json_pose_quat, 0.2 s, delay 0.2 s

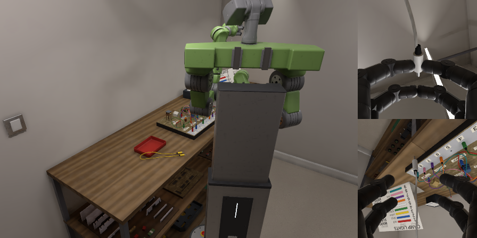R 528 -16 253, 56 12 -82, -21 98 0, 60, tips 18 -38 147, 18 38 146, -18 38 146, -18 -38 146. L 611 -20 714, 88 -47 9, 42 84 35, 6, tips 19 12 130, 18 -11 130, -18 -7 128, -18 7 128. Base. Camera -1040 197 921, 88 8 -47, 8 -100 0
{"right": {"position": [0.528, -0.016, 0.253], "rotation": [0.300, -0.100, 0.948, 0.033], "gripper": 0.060, "thumb": [0.018, -0.038, 0.147], "index": [0.018, 0.038, 0.146], "middle": [-0.018, 0.038, 0.146], "ring": [-0.018, -0.038, 0.146]}, "left": {"position": [0.611, -0.020, 0.714], "rotation": [0.736, 0.279, 0.614, -0.049], "gripper": 0.006, "thumb": [0.019, 0.012, 0.130], "index": [0.018, -0.011, 0.130], "middle": [-0.018, -0.007, 0.128], "ring": [-0.018, 0.007, 0.128]}, "base": [0.000, 0.000, 0.000]}

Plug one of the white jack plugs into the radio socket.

{"left": {"position": [0.601, -0.037, 0.706], "rotation": [0.735, 0.286, 0.612, -0.064], "gripper": 0.000, "thumb": [0.019, 0.008, 0.128], "index": [0.018, -0.004, 0.127], "middle": [-0.018, -0.006, 0.128], "ring": [-0.018, 0.005, 0.128]}}
